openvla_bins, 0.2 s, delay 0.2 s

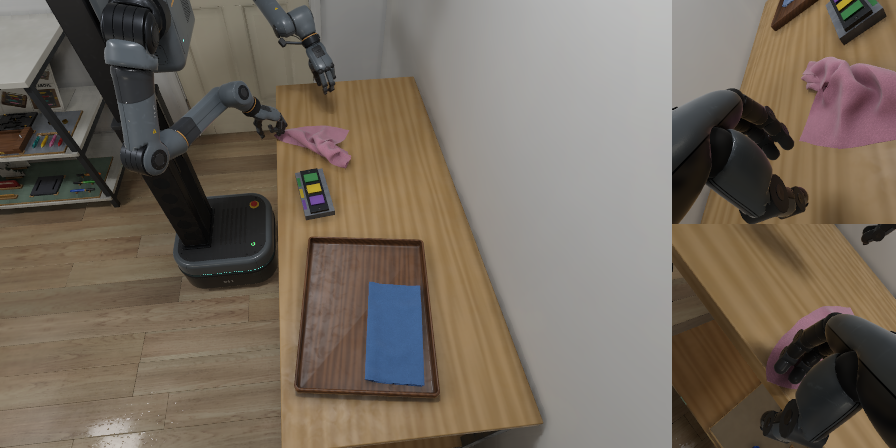R -235 -327 1378, -6 61 79, 89 -32 32, 39, tips 17 19 123, 26 75 124, 6 75 124, -13 40 67. L -46 -494 1376, 15 57 81, -53 -64 56, 40, tips 17 -19 124, 26 -75 125, 6 -75 125, -13 -40 67. Base. Camera 953, -1 -59 -81

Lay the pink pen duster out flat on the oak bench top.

131 124 129 128 142 149 104 128 128 128 128 128 128 128 128 128 128 128 128 138 149 129 135 137 153 106 128 128 128 128 128 128 128 128 128 128 128 128 128 128 128
